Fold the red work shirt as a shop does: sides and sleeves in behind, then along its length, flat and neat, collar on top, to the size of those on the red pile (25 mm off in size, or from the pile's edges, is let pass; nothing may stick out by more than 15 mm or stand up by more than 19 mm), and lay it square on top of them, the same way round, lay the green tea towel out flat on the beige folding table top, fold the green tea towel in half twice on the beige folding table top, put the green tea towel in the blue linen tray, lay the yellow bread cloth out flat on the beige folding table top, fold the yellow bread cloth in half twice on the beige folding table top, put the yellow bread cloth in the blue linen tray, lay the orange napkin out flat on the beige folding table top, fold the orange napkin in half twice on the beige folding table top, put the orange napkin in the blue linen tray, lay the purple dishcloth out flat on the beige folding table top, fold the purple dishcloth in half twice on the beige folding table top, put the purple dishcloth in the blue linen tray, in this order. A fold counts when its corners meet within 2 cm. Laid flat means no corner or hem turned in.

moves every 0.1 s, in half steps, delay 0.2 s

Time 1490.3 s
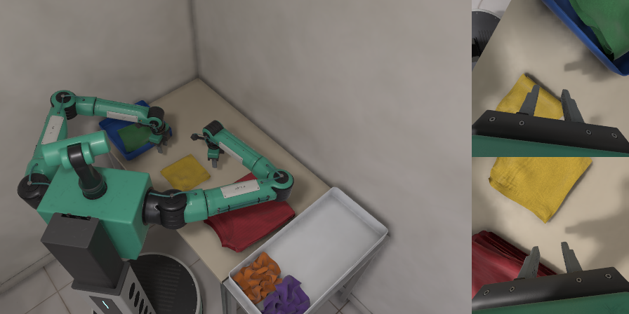C552 R473856522499600500509500600040e537802454 L410858545500600500534500594040e319782540

hold
R500498498500496500500 L500498500500498500500
R498498498500492500500 L500498502500492500500
R498498498500488500500 L503500506500484500500
R495498497500484498500 L505500507500476500500
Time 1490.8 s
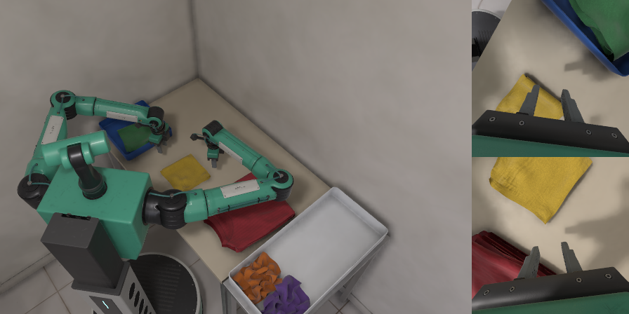C552 R473856522499600500508500600040e537802454 L410858545500600500533500594040e319782540

R495498497500478498500 L507500509500470500500
R495498497500474500504e499496504 L508498511500466500500
R495498497500472500500 L510500513500464500500
R495500495500472500497 L510500513500464500500
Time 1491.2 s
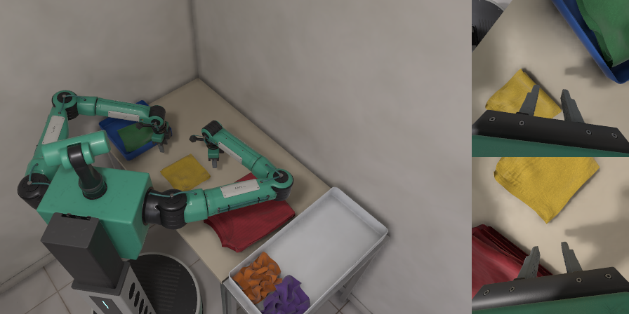C552 R473856521500600499496501600040e537802455 L411859547499600500518500598040e321782540

R495500495500472500500 L510500513502464500500
R495498497500474500500 L510498513502462498504
R495498497500474500508 L510498513500462498500
R494500497500472500500 L508498513500464500497
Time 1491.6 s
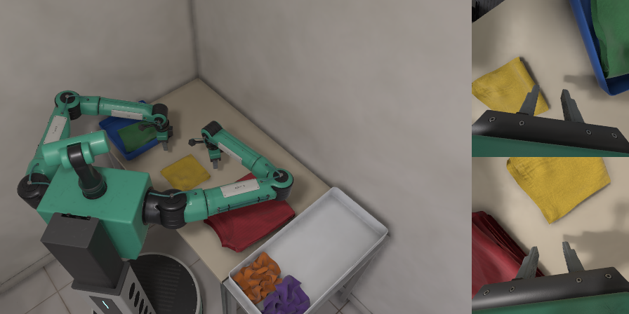C552 R472856521500600499476501597044e537801454 L413859550499600500491500600040e324782540

R495500497502472500500 L510500513500464500500
R495498497502472500500 L510500513500464500500e520496497
R495498495500474500500e499496504 L510500513500464500500
R495498495500474500500 L510496513502464500500
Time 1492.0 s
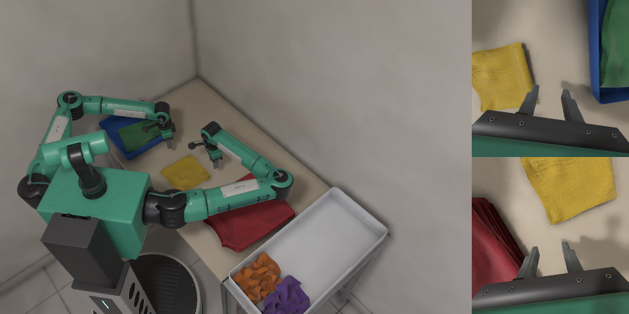C552 R472856521500600500455500589042e537802454 L416859553500600499462501592041e327782540

R495498497500472500500 L510498513502464500500
R495500497500472500500 L510500511500464500504
R495500497500472500500 L510500513500464500500
R495500495500474500500 L510500513500464500500
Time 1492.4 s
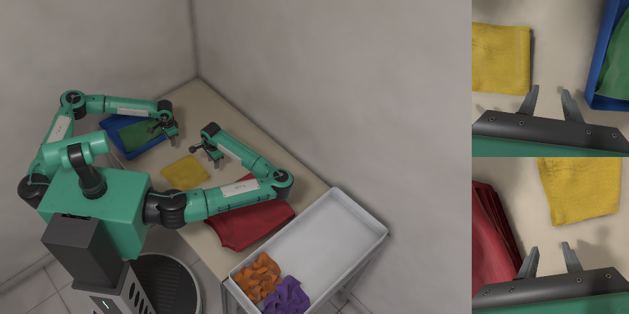C552 R471856520500600500440500580042e537801454 L418859556500600500441500581041e330781539

R495500495500474500500 L510500511502464500497
R494500497500472500500 L511500507502464500500
R492502497500470500500 L511500507500464500500
R492502499500470500500 L512502502500462498500
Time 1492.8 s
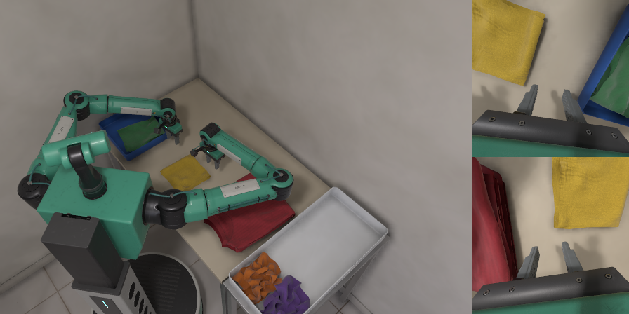C552 R471857519500600500426500567042e537801454 L421860559499600500422500563042e333782539

R492504499500468500500 L514504500500462498500
R490504499500466498500 L516504496500464500500
R490504499500466498500 L516504496500464500500
R488506500500466500500 L516504496502464500500
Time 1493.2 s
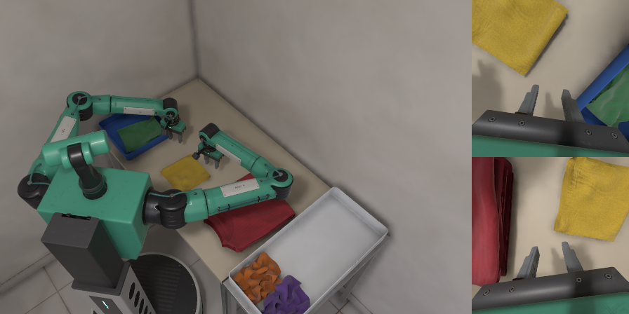C552 R470858520500600500413500549042e537802455 L424860560500600499408500539042e336782539

R488508500500468500500 L515504494502464500500
R488506500500468500500 L517504494500464500500
R488506500500466500500e497498510 L517504494500464500500
R488508500500466500500 L517506494500464500500
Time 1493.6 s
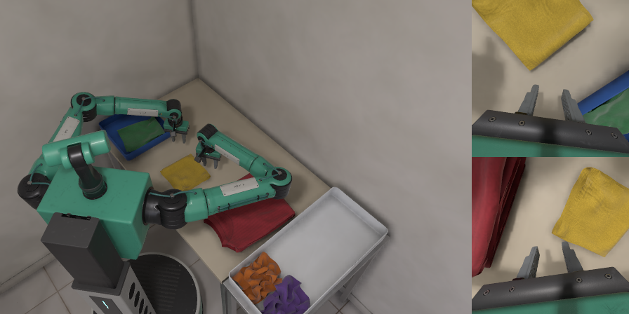C552 R468860520500600500403500526042e536803457 L428862559500600500401500514042e340783538

R488506500502466500500 L515504494500464500500
R488506500500466500500 L515504494500464500500
R488508500500468500500 L517508492500464500500
R488512502500468500500 L517510490502464500500
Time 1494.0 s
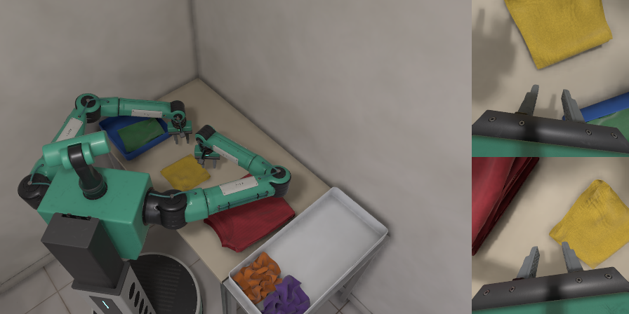C552 R466861520500600500400500501042e535803459 L432863558500600499401500487042e344784537

R488516504500466500500 L515514488502464500500
R489518506500466500500 L512516486500464500500
R487522506502466500500 L512520484500464498500
R487524506502466500500 L512524482500464498500
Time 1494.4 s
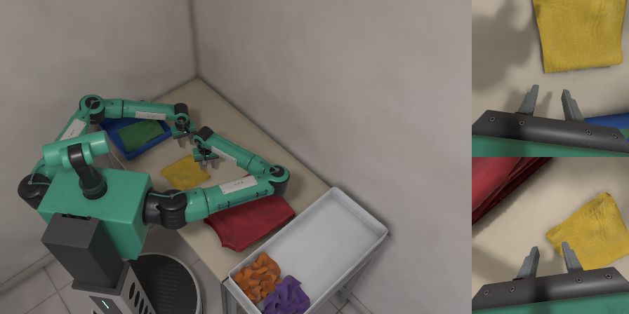C552 R463864521500600500403500477042e534804461 L436866556500600500408500462042e348785536

R489524506500468500500 L512524482500468500500
R491520505500474500500 L508518485500472500500
R492514503500482500500 L505512489500480500500
R494506501500488500500 L501506492500488500500
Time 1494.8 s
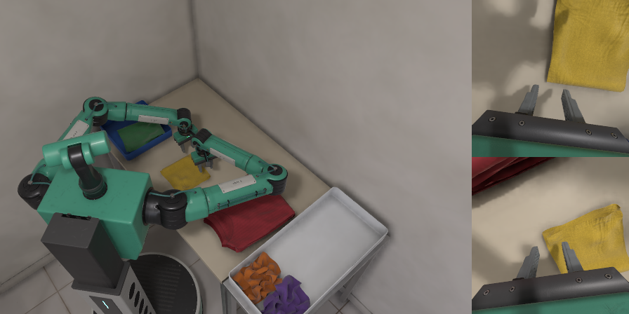C552 R461869522500600500411500454042e533806464 L439871553500600499420500440042e352787535

R496502501
hold
R498498498
hold
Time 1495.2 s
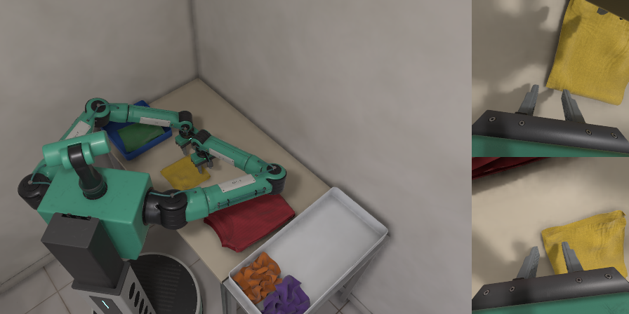C552 R460872523500600500416500445042e532807465 L440873552500600499427500432042e353788535

L498500498
R500502498 L499504496
R504508499 L499508496
R508512501 L499512494
R510514501 L499514492
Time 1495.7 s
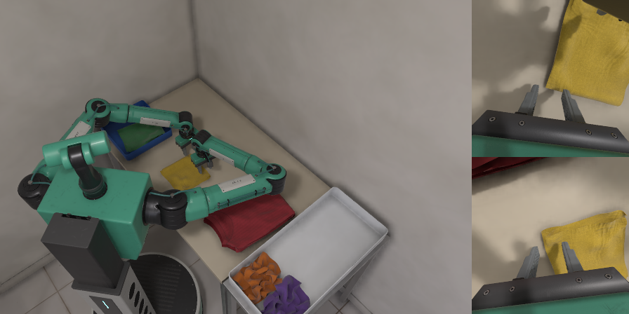C552 R461872523500600500416500445042e532807465 L440874551500600499427500432042e353788535

R508514499 L501514492
R506510499 L499510494
R502504500
hold
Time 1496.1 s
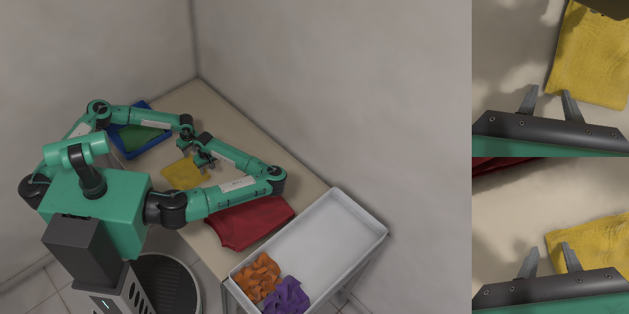C552 R463876523500600500416500445042e533808464 L440877550500600499427499432042e354790534

L498498498
hold
R498500498
R498508498500500502500 L498506498498500502500
R498518498499500504500e498502502 L498514498497500505500
R500524498497500505500 L500520498495500505500
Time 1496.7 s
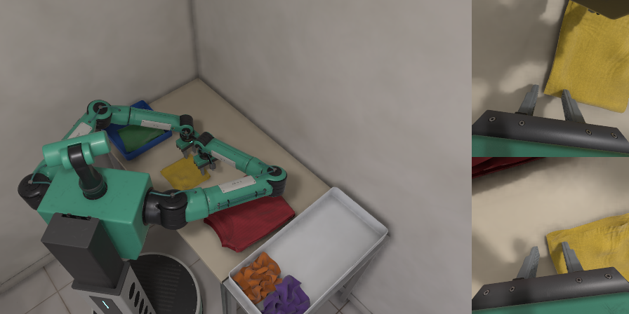C552 R463876524500600500416500445042e533809463 L440877550500600499427500432042e354790534

R498520498497500505500 L499518496495500505500
R497512496 L497510496
hold
R498498498
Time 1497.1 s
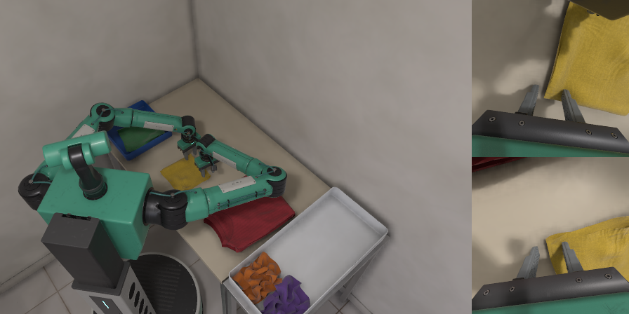C552 R463881523496600498416496445042e533810463 L441882550496600496427494432042e357794533

hold
hold
R498502498 L498504498
R498508498 L498508498
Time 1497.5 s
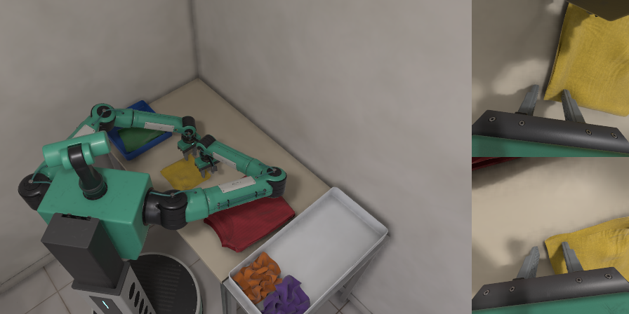C552 R463882523496600498416496445042e533810463 L440882550496600496427494432042e357794533

R498512498 L498512498
R498510498 L498512498
R498512498 L498514498
hold
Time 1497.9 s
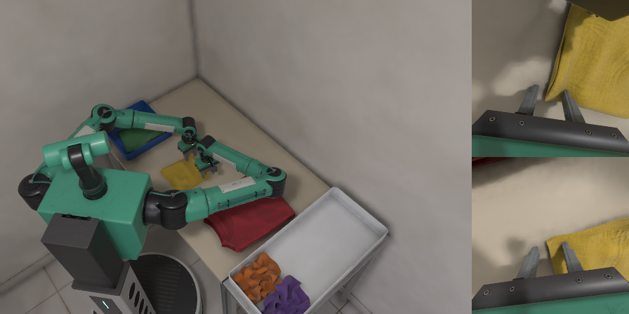C552 R463883523496600498416496445041e533810463 L440883550496600496427494432042e357795533

hold
hold
L498512498
hold
R498510498
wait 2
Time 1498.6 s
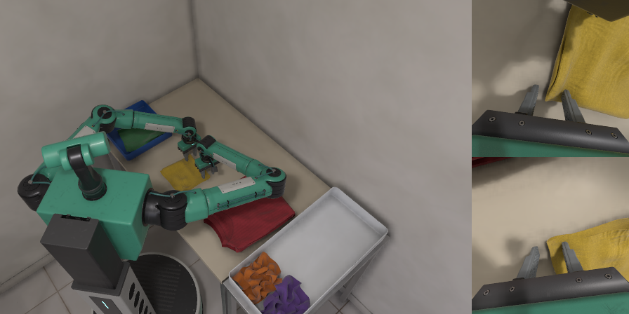C552 R463883523496600497416495445041e533810463 L440883550496600496427494432042e357795533

R498508498500500500495 L495510497500500500495
R495508497498500500500 L495508495
R495506495498500500494 L493508493500500500492
R493506495 L493506495500500500500
R493506495500500502496 L493506495500500500495
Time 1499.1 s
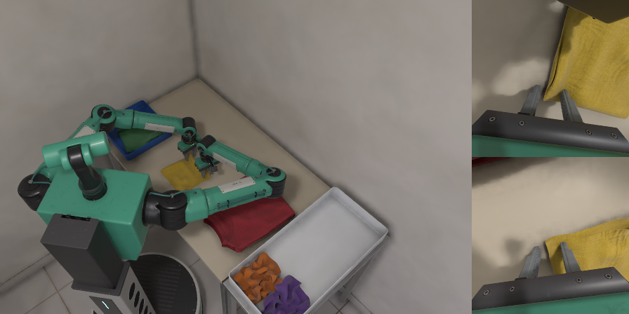C552 R463883523495600496417494445032e532810463 L440883550495600496427494432034e357795533

R493506493 L493506493
R495506493498502502495 L493506495498500500495
R493506493 L493506493498500502500
R493506495498500502496 L493506495498500502495
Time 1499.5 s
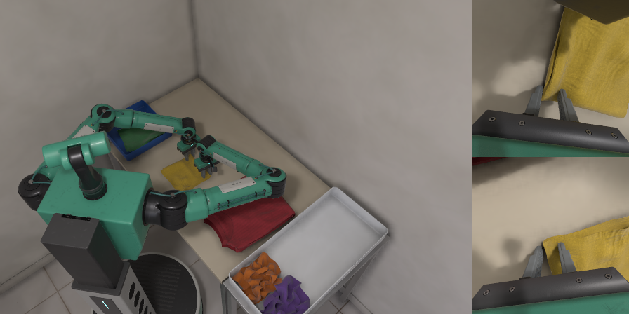C552 R462883523493600496416492446023e533811463 L439883549495600495427493432023e356795533

R493506493 L493506493498500502500
R493506493498500502495 L493508495498500502495
R493506493 L493506493498500502500
R495506495498500500496 L491506493498500500494
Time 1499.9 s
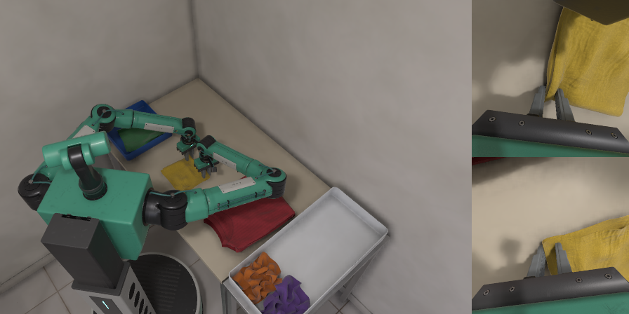C552 R461883522492600495417490446014e533811463 L438883548493600494427491432016e357795533

R493506493 L491506493498500500500
R493506493500500498496 L491506493498500500496
R493506493 L493506493
R495506493 L493506495
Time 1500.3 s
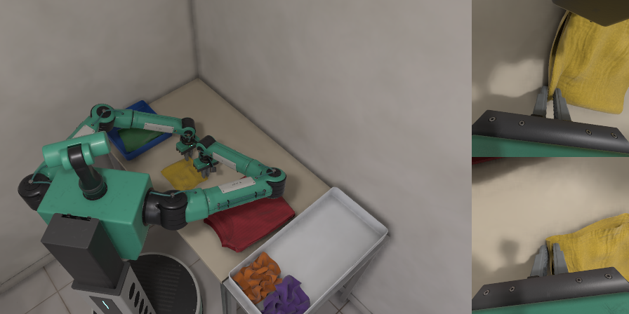C552 R460883522491599495417490446006e532811463 L438883548492599493427490432008e356795533

hold
R497508494 L495508497
R497508496498500500500
L495506497
R499506496
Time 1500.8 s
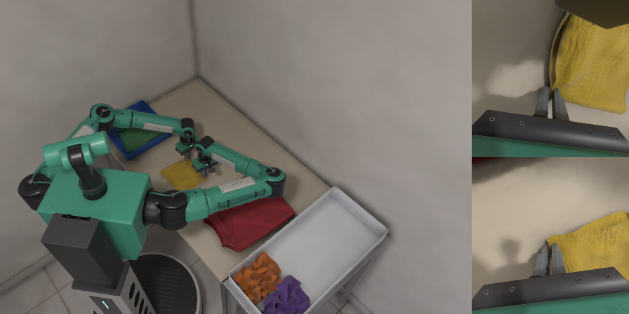C552 R459883521492600495417490446006e532811464 L437883547492599493427490432008e356795534

L495508497
R499508496
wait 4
R499506496
L495506497
hold
R499508496
hold
L498508498
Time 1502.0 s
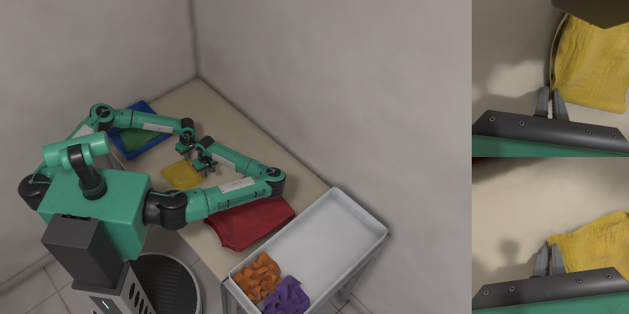C552 R459883521491599494417490446006e532811464 L437883547492599493427490432008e355795534

R499506496
hold
R499508496
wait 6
R499506496
L495506497
R499508496
hold
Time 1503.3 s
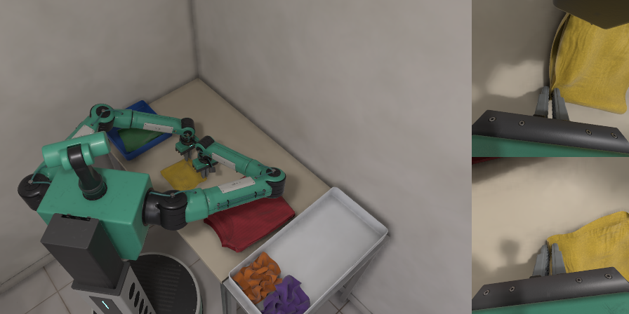C552 R459883521491599494417490446006e532811464 L437883547492599493427489432007e356795534

L498508498
R499506496
hold
R499508496
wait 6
R499506496
L497506496
R499508496
hold
L496508499
hold
R499506496
hold
R499508496
hold
L497506496
hold
hold
hold
R499504496 L498504498
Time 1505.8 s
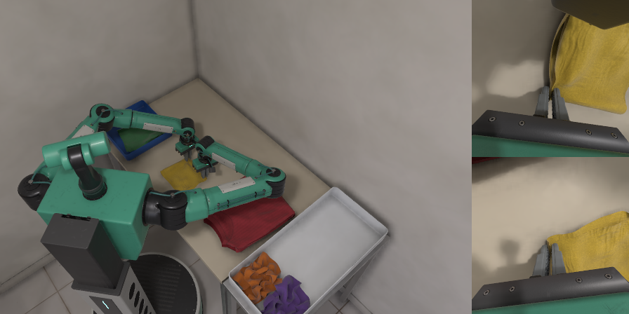C552 R459883521491599494417490446006e532811464 L437883547492599493427489432007e356795534

R499502496 L498502498
hold
R499500496 L495500497
hold
R499500496500500500495 L498500498
hold
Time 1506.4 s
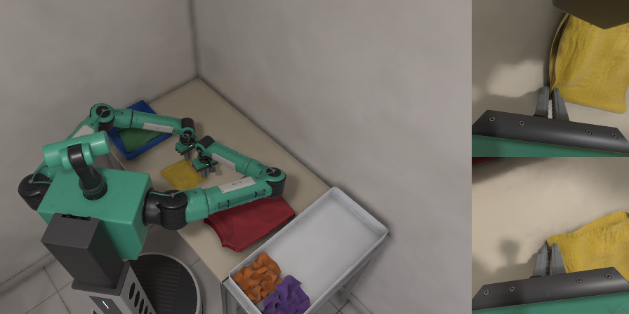C552 R459882521491599494417490446005e532811464 L437882547492599493427489432007e355794534

hold
hold
L498500498
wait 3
R498500498502500498500 L498500498502500498500
R498500498501500496500 L498498498504500497500
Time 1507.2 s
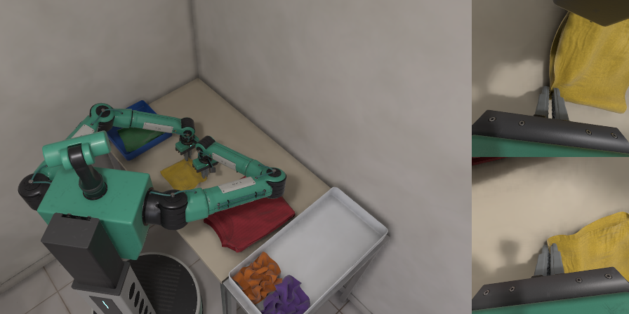C552 R459883521491599494417489446003e532811463 L437882547492599493427489432007e355794534

R498498498503500494500 L496496499505498495500
R497494496505500491500 L497496496507498493500
R497492496507500489500 L496494499509500491500
R495490497509500489500 L496492499509500491500
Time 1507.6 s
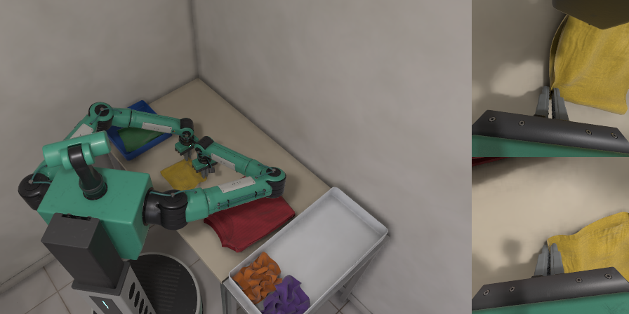C552 R459882521495600497416494446003e532811464 L437882547495600496428494431006e353793534

R498490498505500491500 L496492499507500493495
R498490498 L498492498
R498492498 L498492498
R497492496 L498494498
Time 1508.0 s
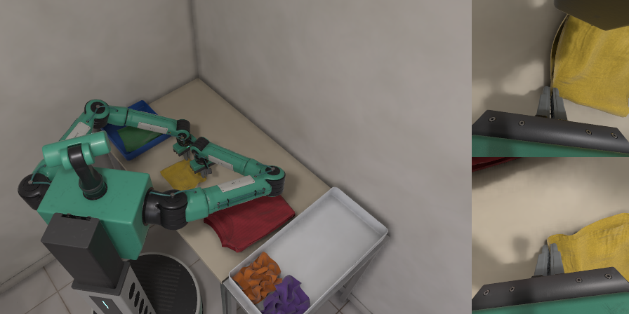C552 R459881520500600500416500445003e532811465 L436880547500600501427500431003e351790535

R497492496 L498494498
R498492498 L498494498
R498494498
L498498498
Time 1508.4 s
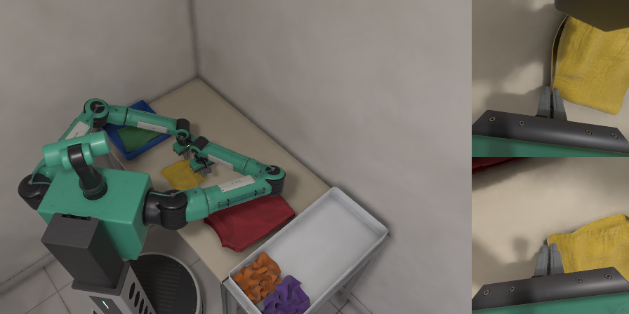C552 R459879520500600500416500445003e532810465 L436879547500600501427500431003e350789535

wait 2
R498494498 L496494499
R497488496 L495490497
R495482497 L495482497
R495476495 L493476495
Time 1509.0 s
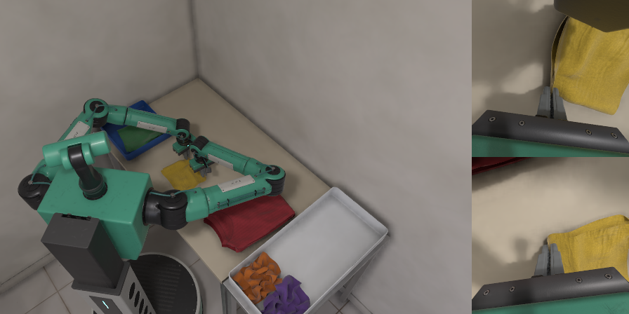C552 R459879520500600500416500445003e532810465 L436879546500600501427500431003e350789536

R495470495 L492470497
R495468495 L492468497
R495470495 L493468495
R495474493 L493472495
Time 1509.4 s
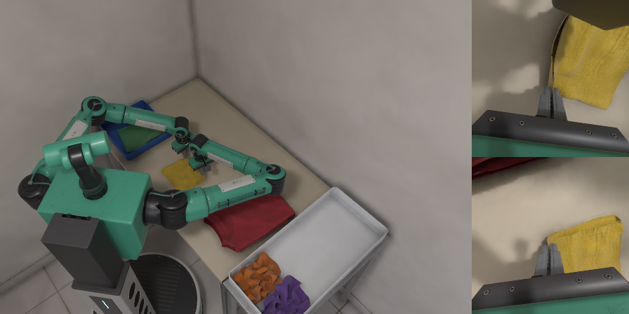C552 R458873520500600500416500445003e532808465 L435874546500600501427501431003e348785536

R495480495 L496478499
R497486496 L496486499
R498492498
hold
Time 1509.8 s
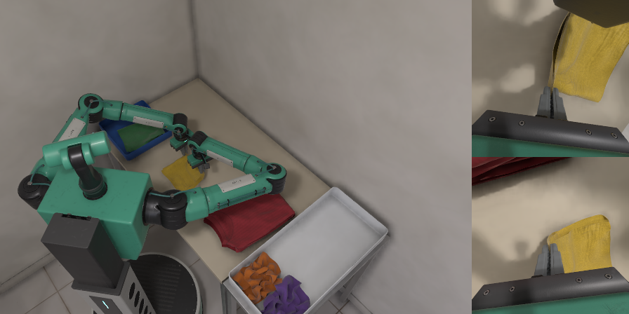C552 R457869519500600500416500445003e532807465 L435869545500600501427501431003e347783536

hold
hold
R495494495 L495492497
R491486493 L491486493
R486474488500498500500 L484474488
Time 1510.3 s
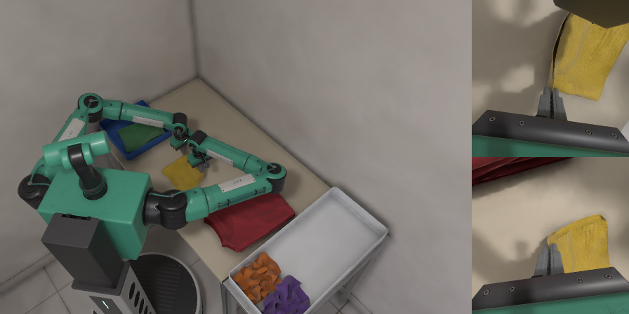C552 R457868519500600500416500445003e532806465 L435868545500600501427501431003e347782536

R479464483500496500500 L477464483500502500500
R473454477500496498500 L473452477
R470448476500496498500e493478519 L470448474500502500500
R468448474 L468446474
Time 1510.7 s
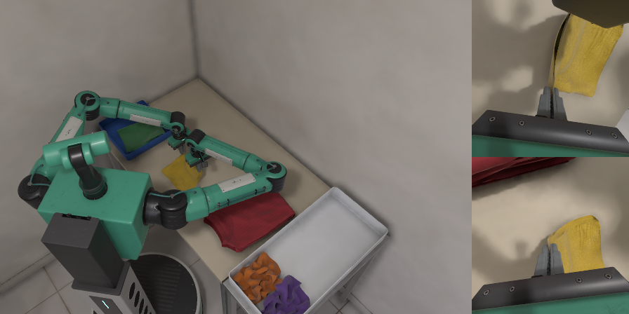C552 R455864517500600500417500444003e532805466 L432864543500600501427501432003e344779536

R464448473 L466448472
R464450471 L464450473
R462450473 L462450473
R462450473 L460452473
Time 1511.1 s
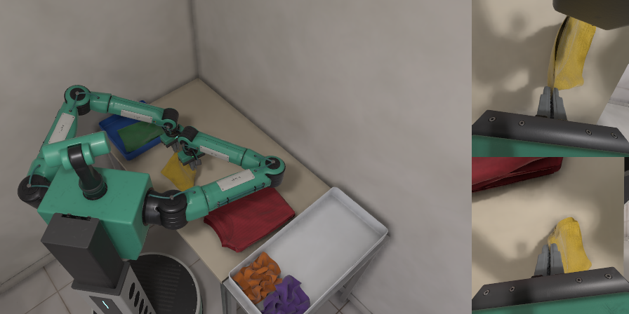C552 R448853512501600500418501443003e531801470 L426853538501600501426501432003e337771536

R460452475 L460452475
R461454477 L459452477
R457454480 L457452480
R455456484 L454456486
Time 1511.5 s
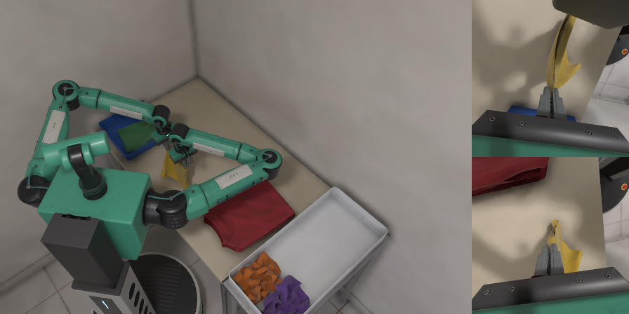C552 R440842506501600500418501443003e526796478 L417842532501600501426501432003e326762535

R450460491e464472547 L451460493
R447466499 L447466499
R444470504 L444470504
R443474508 L441474510
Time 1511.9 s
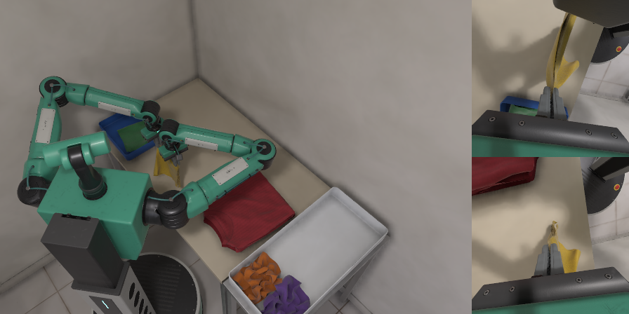C552 R432834504501600500418501443003e521792485 L409834530501600501426501432003e318758534

R441476514 L442476516
R440480518 L440480520
R438484521 L440484520
R438490523e443486542 L438488523
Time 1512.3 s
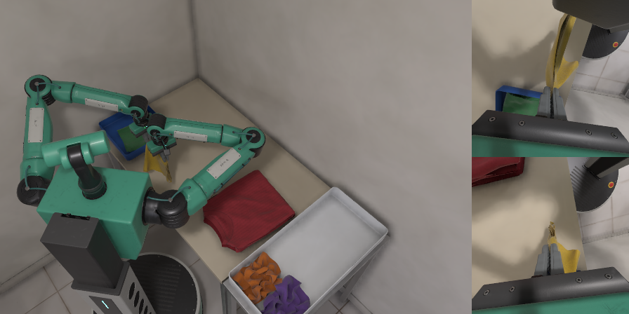C552 R419828506501600500418501443003e507787499 L396829533501600501426501432003e303755532

R439494524 L439492524e444502485
R439496524 L439494526
R441496526 L441494526
R441498526 L441498526
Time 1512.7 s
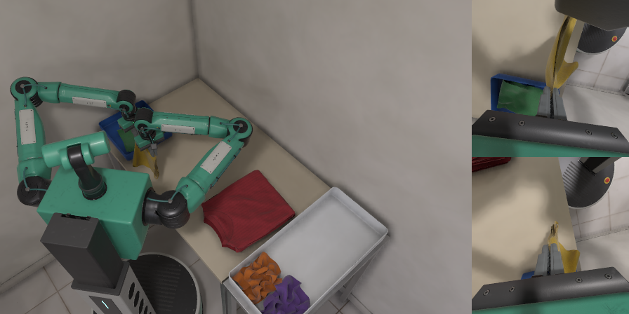C552 R407827511501600500418501443003e498784505 L385827537501600501426501432003e294756530

R443498528 L441498526
R443498526 L441498526
R443498526 L441498526
R443498526 L443498528
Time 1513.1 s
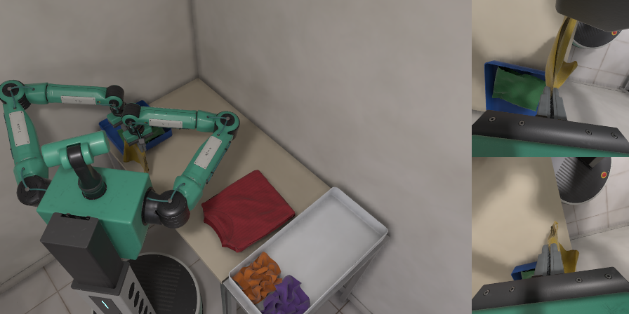C552 R394826518501600500418501443003e483783514 L371826544501600501426501432003e279758525

R445498528 L445498526
R451500525 L451496523e466506485
R456500520 L456496520
R470498514 L472496514
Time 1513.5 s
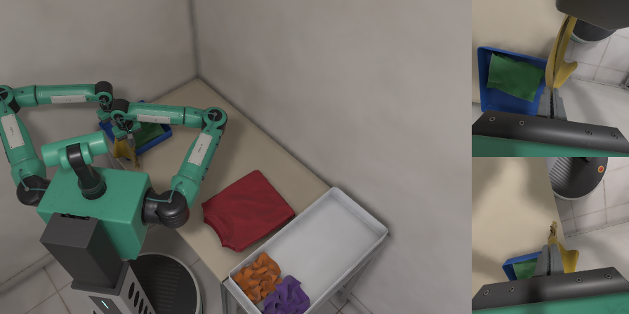C552 R383826523501600500418501443003e474783517 L361826549501600501426501432003e272760522

R483498508 L483498506
L494498503
hold
hold
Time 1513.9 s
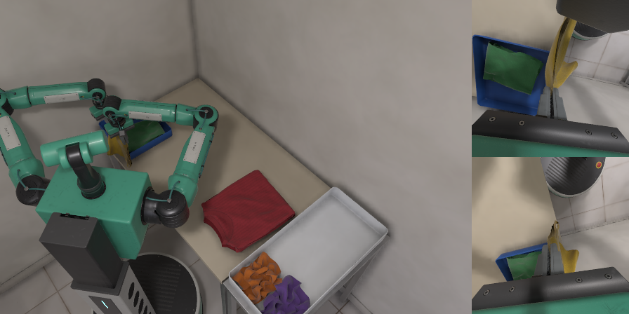C552 R375826527501600500418501443003e467782519 L353826553501600501426501432003e267761520

hold
hold
hold
R504500497
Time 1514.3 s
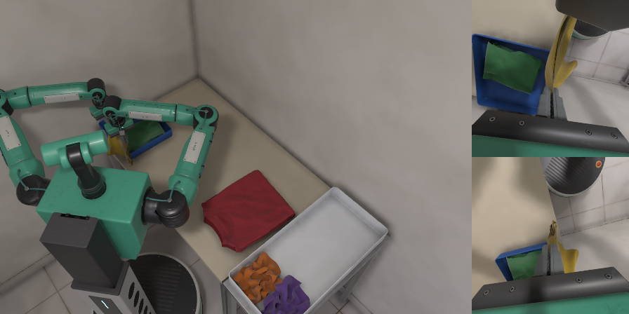C552 R375826527501600500418501443003e467782519 L353826553500600501426501432003e267761520

R506500497 L505496495
hold
R503498495 L504498497
hold
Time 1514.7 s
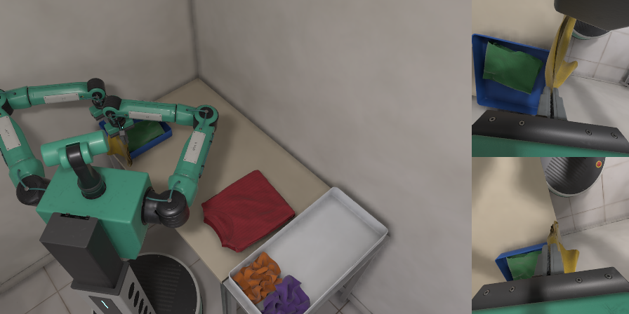C552 R376826527501600500418501443003e467783519 L354826553500600501426501432003e267761520

hold
hold
hold
hold
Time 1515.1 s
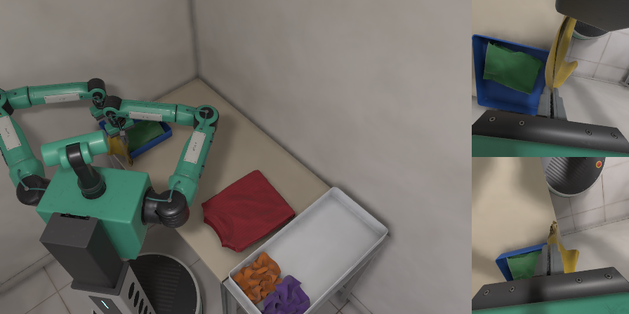C552 R376826527501600500418501443003e467783519 L354826553500600501426501432003e267761520

hold
hold
hold
hold
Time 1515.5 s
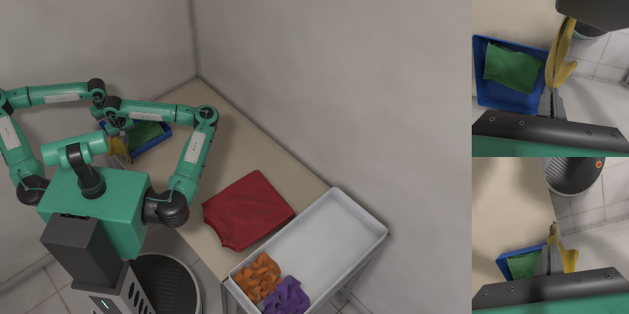C552 R376826527501600500418501443003e467783519 L354826553500600501426501432003e267761520

hold
hold
hold
hold
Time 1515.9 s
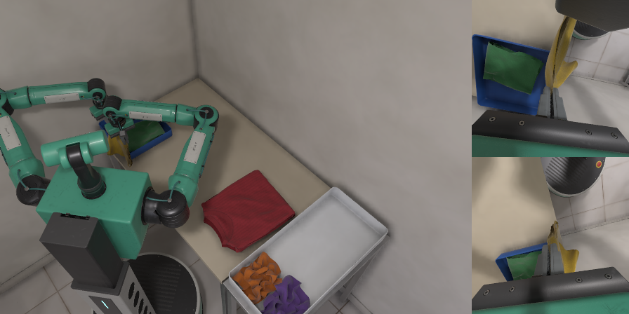C552 R376826527501600500418501443003e467783519 L354826553500600501426501432003e267761520

hold
hold
hold
hold
